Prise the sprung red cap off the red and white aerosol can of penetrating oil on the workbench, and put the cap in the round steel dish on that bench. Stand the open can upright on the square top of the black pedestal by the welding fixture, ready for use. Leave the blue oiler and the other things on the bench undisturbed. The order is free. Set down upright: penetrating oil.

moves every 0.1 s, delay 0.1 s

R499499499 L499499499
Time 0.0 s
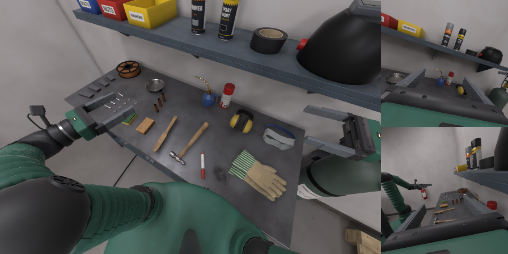C556 R589580308411507544544497590110e600560220 L445584332565507576576491436110e464546248 E521556

R497503506499502499500
R493510517497506498500
R489518529495511497500
R487524538493514496500
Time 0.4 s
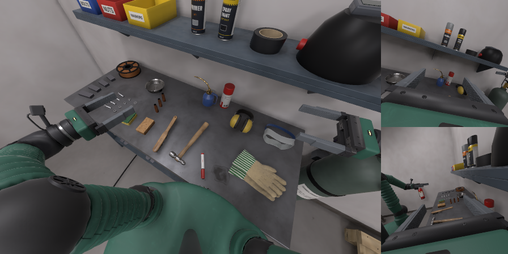C556 R587585316415511551551500586110e597558222 L445584332565507576576491436110e464546248 E521556

R486527542492516495500
R486528544492517494500
R486528544492518494500
R486528543492518494500
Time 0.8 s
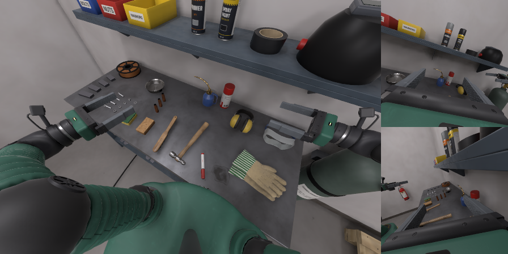C556 R581597334430523567570505572110e589554227 L445584332565507576576491436110e464546248 E521556

R487528542492518494500
R487528542492518494500
R488528542492518494500
R488528542492518494500
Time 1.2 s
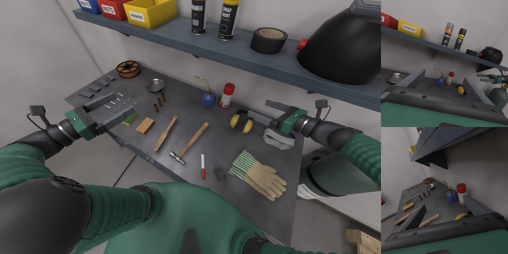C556 R576609350447535578584506554110e585552231 L445584332565507576576491436110e464546248 E521556

R488528542492518495500
R487528541492518495495
R488529541492518495500
R489529542493516495491
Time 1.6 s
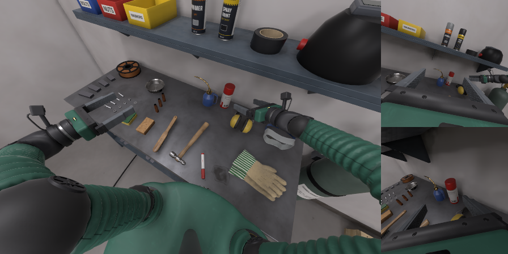C556 R570623371473549583596504529105e585555244 L445584332565507576576491436110e464546248 E521556

R490530543494513496500
R491530543496510496491
R492528539497507497500
R495525533498505498495
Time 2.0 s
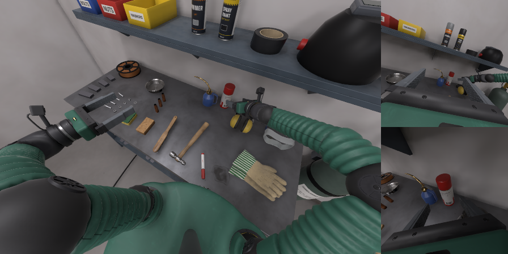C556 R566637388487556582599501515087e584563263 L445584332565507576576491436110e464546248 E521556

R496519526
R498513519
R500506511
R501501504
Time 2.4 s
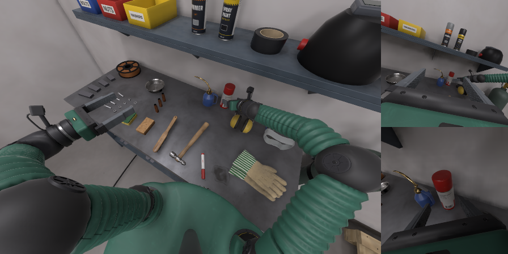C556 R565644397490556582599500513082e584570272 L445584332565507576576491436110e464546248 E521556

hold
hold
R500498499
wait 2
R500497498
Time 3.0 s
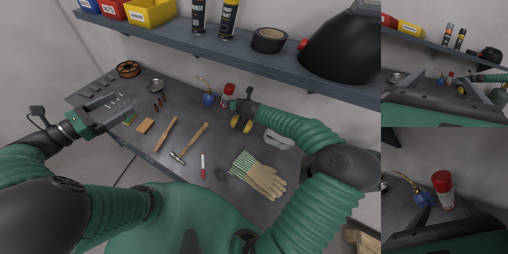C556 R564644398490556582599500513082e585571273 L445584332565507576576491436110e464546248 E521556

hold
hold
R500499500
R500505509e495506510
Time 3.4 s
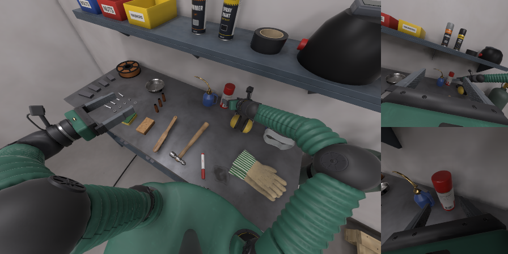C556 R564644397490556582599500513082e585570272 L445584332565507576576491436110e464546248 E521556

R499512519e490513519
R498516527e492522525
R497517531e501532526
R499517531e508540524
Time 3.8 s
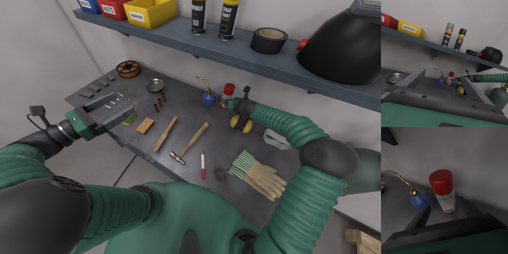C556 R564650406490556582599500513082e582580282 L445584332565507576576491436110e464546248 E521556

R500516529e507541522
R500513523e503534517
R500508516
R500503508
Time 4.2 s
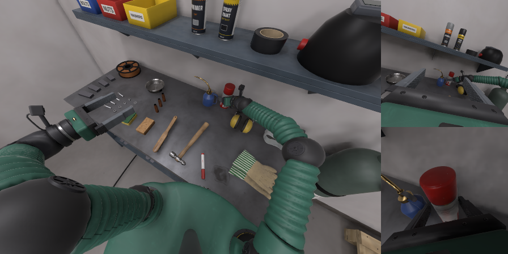C556 R562657417490557582599500513082e584594289 L445584332565507576576491436110e464546248 E521556

hold
hold
R501498499501500500460
R501498499500500500460
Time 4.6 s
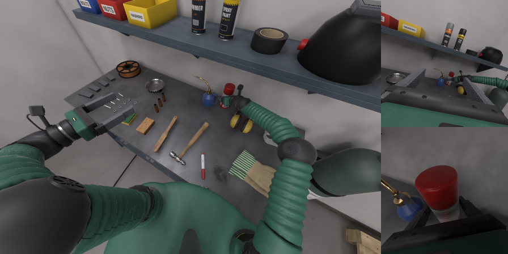C556 R563658419490556582599500513082e584595290 L445584332565507576576491436110e464546248 E521556

R500498499500500500460
R500498498500500500460
R500498498500500500490
R500498499500500500490
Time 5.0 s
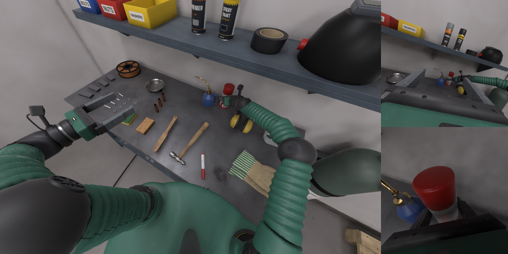C556 R563658419490556582599500513065e584595290 L445584332565507576576491436110e464546248 E521556

R500498499500500500490
hold
hold
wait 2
R501487494 L511501505500503502500
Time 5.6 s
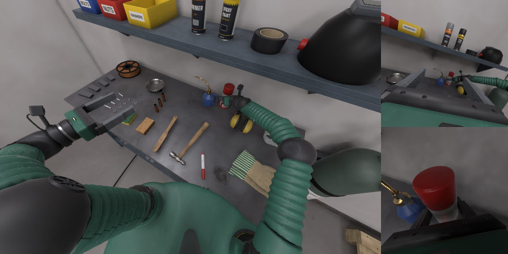C556 R563658419490556582599500513065e584595290 L445584332565507576576491436110e464546248 E521556

R501475489 L524503513499507504500
R502465483501500500500 L536505518498510506500
R502462477 L544507519498512508500
R504462468 L549508518498513509500
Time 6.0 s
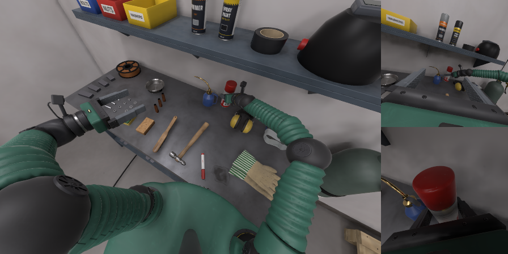C556 R563648414490556582599500512065e586588286 L457587338572513568569495428110e464546248 E521556

R504467460 L552508516497513509495
R502473454500498500500 L554508512497513509500
R498478450500496500500 L554508508498513508496
R491485448499492500500 L555508505498513508500
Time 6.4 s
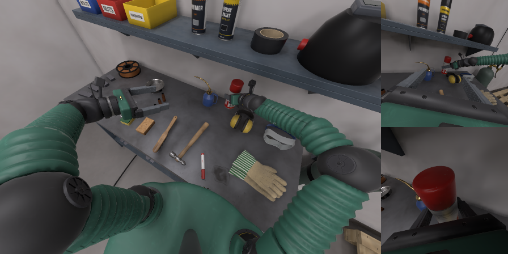C556 R565635395488555582599500515065e587567267 L482591346583527549551500414101e463545250 E521556

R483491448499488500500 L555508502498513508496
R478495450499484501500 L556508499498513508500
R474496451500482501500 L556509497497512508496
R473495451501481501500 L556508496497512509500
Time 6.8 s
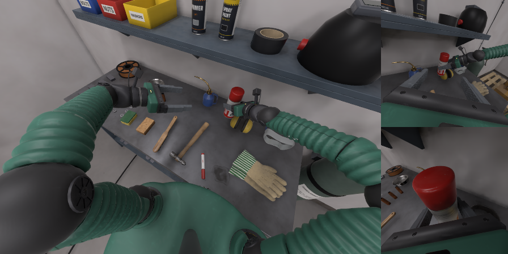C556 R556633374472556578594500534065e601567251 L505596347587539531533501406093e463545253 E521556

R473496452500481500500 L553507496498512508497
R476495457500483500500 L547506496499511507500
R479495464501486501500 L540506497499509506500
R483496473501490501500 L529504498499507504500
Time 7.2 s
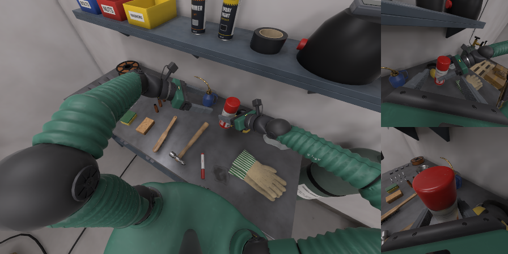C556 R548632357456556570585499553065e613577243 L523599346586549516518501402090e462545258 E521556

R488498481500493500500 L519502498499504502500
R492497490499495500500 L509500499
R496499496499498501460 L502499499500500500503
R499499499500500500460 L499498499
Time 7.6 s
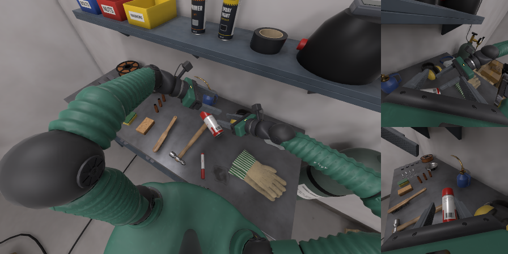C556 R544631351450556566580500560055e619584240 L531600346585551511513500401091e462545263 E521556

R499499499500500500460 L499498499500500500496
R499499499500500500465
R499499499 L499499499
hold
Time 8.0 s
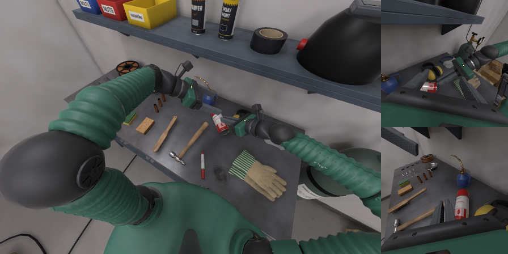C556 R544632351450556566580500560000e619584240 L531600346585552511513500401089e462545263 E521556

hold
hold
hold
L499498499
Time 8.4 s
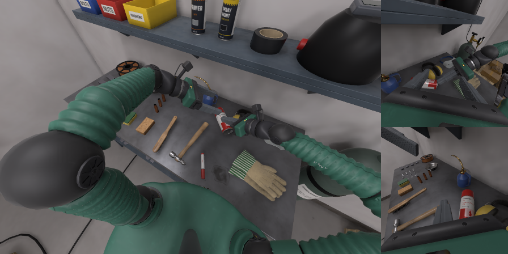C556 R544632351450556566580500560000e619584240 L531600346585552511513500401089e462545263 E521556

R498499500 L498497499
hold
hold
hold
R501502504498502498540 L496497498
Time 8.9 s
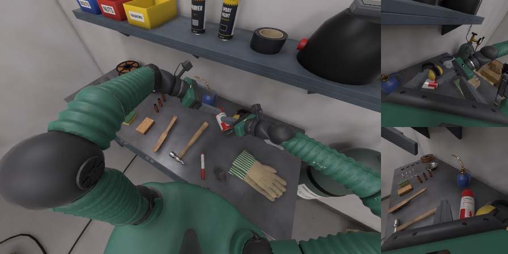C556 R544632351450556566580500560000e619584240 L531600346585552511513500401089e462545263 E521556

R502506510496505496540 L492495498
R503509516493507493540 L489493498
R504512519492509492540e468470523 L487492498
R505514521491511491540e464471525 L485491498
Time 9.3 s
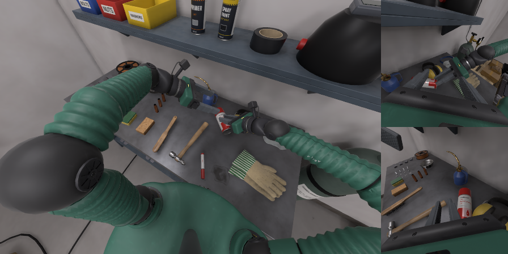C556 R545636356459564565584499554035e610575248 L528598346585552511513500401089e462545262 E521556

R506515521491512490537 L484490497
R506515521491512490500 L485489497
R507515521491512490500 L486490498
R507517521491511490500 L488492498
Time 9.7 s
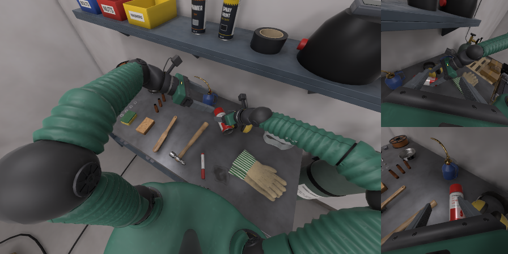C556 R547642365476575561591494542079e599569257 L522594345585551511513500401089e462545260 E521556

R506517520492511491500 L490493498
R505515517493510492500 L491493498
R504513513494508493500 L492494498
R504510509496506494500 L495495498
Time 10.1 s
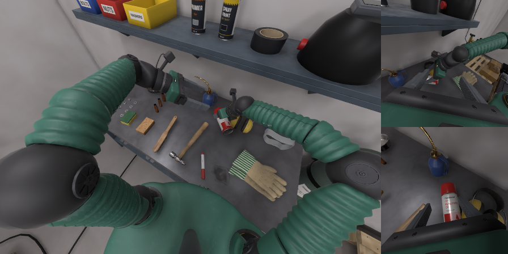C556 R550649373495584553595487529079e589571270 L518592344585552511513500401089e462545259 E521556

R503506506497504496500 L496496498
R502502502
R500500499500501499500
hold
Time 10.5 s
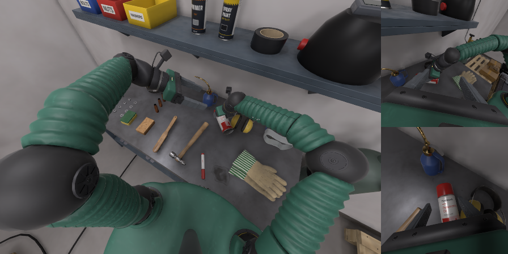C556 R551653377503587549595483524079e584574276 L516591344585551511513500401089e462545258 E521556

hold
hold
hold
R502498499 L501498498
hold
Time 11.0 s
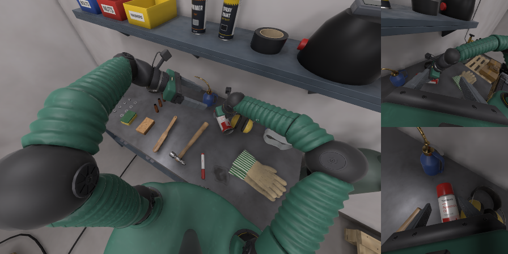C556 R551653377504587549596482524079e584574276 L516591344585551511513500401089e462545258 E521556

hold
L501499499
hold
hold
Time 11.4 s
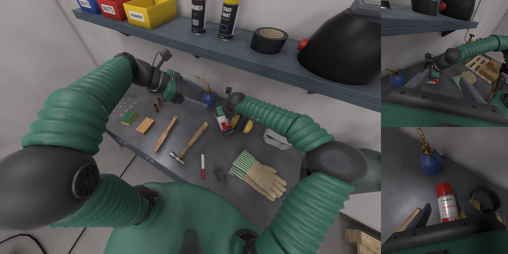C556 R551653377504587549596482524079e584574276 L516591344585551511513500401089e462545258 E521556

R502503502496501499500
R503508504491502498500
R503513505488503498500
R503515505486503497500
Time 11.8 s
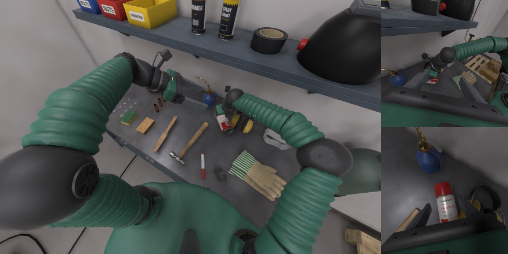C556 R552656378507592539596483523079e581580282 L516591344585552511513500401089e462545259 E521556

R502516504486503496500
R503517502487503496500
R504518500489502497500
R504518498490502497500
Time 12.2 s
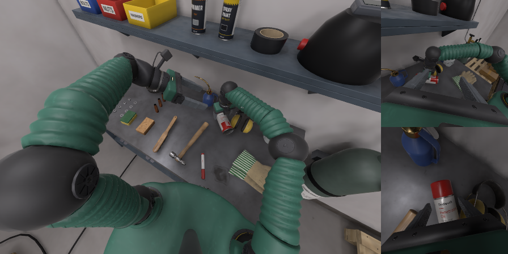C556 R553663380512597522596483523079e574589291 L516591344585551511513500401089e462545258 E521556

R504516497492502498500
R503513497494501498500
R502506497
hold
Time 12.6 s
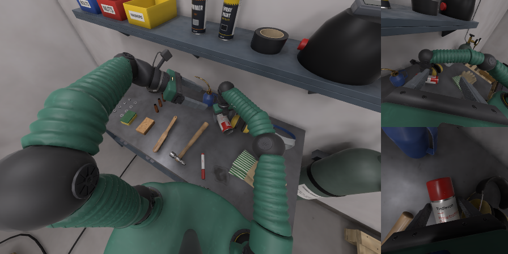C556 R554670379515598511596483523079e566599296 L516591344585551511513500401089e462545258 E521556

hold
R501498499500500500460
R501499499500500500460
R500499499500500500460
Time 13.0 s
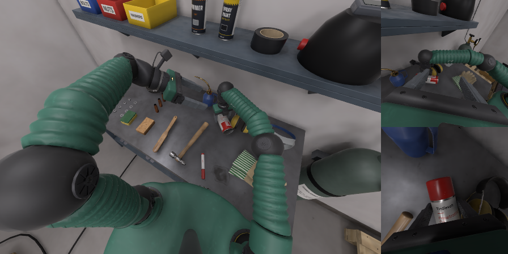C556 R555670379515598511596482523065e566599297 L516591344585551511513500401089e462545258 E521556

R500499499500500500490
R500499499500500500490
R500499499500500500490
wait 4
R497487496504499502500
R494474493508498505500
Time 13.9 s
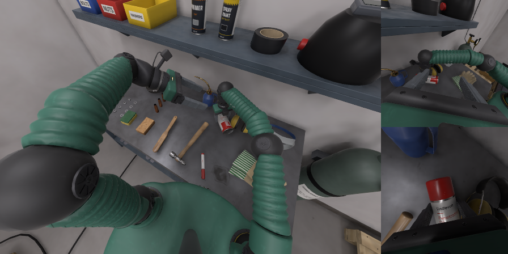C556 R554669379515598513596483524065e568597295 L516591344585551511513500401089e462545258 E521556

R494467490511497507500
R493467488512496508500
R493471488514495508500
R494475489515494509500
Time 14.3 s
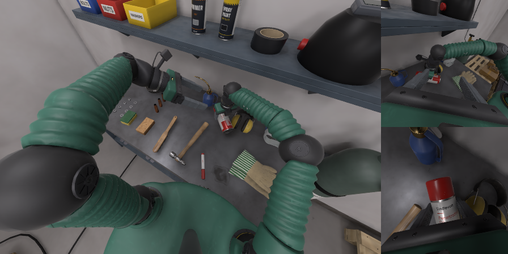C556 R551657375503595532596488526065e582581283 L516591344585551511513500401089e462545258 E521556

R494476489515494510500
R494476489515495510500
R493477489516495509500
R493477489516494509500
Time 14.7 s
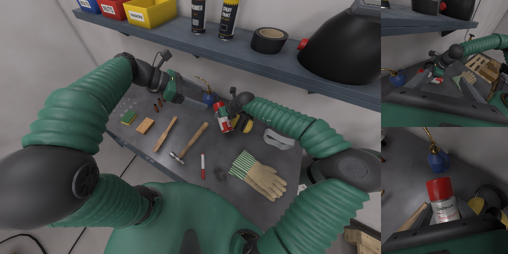C556 R548649372489586550595494531065e590574272 L516591344585551511513500401089e462545258 E521556

R494478488516494509500
R496479488516494510500
R496480488516494510500
R497481489517494509500
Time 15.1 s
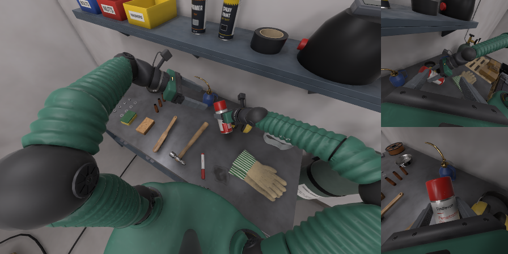C556 R546640367471567569592500539065e598567254 L516591344585551511513500401089e462545259 E521556

R496483488516494509500 L504501499
R495484487516494509500e471475485 L507503500
R496484487516494509500e478483492 L511506501
R498483488516495509500e496496495 L513507501
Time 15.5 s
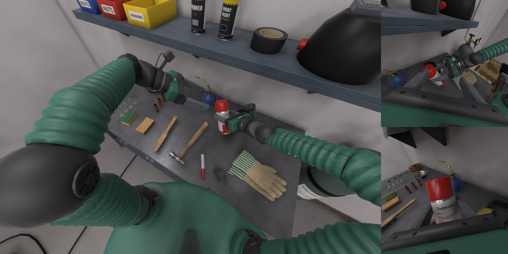C556 R545634362457544579588502547065e589557247 L519593345585551511513500401089e462545260 E521556

R500483488516495509500e512506497 L516508501
R500483487517494510500e520512499 L517509501
R499483487517494510500e525517501 L516508500
R498483487516495509500e527520502 L514507500
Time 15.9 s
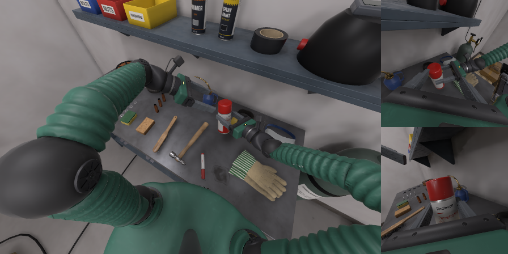C556 R544627357446517583584502554065e596561246 L526597345585552511513500401089e462545261 E521556

R498484487514495508500e526520502 L511505500
R498486488513495507500e522519503 L509504500
R499490491510496505500 L506503500
R499493494506498504500 L504502500
